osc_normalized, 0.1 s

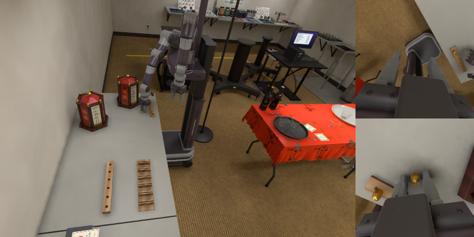R 344 126 19, 2 2 -100, 74 -68 0, 32. L 146 425 340, 0 0 -100, 70 -71 0, 56. Base. Camera 435 1521 1105, -22 -74 -63, -98 18 13

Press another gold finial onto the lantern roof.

[-0.001, 0.003, -0.002, 0.000, 0.000, 0.000, 0.31, 0.000, 0.000, 0.000, 0.000, 0.000, 0.000, -0.19, 0.000, 0.000, 0.000]
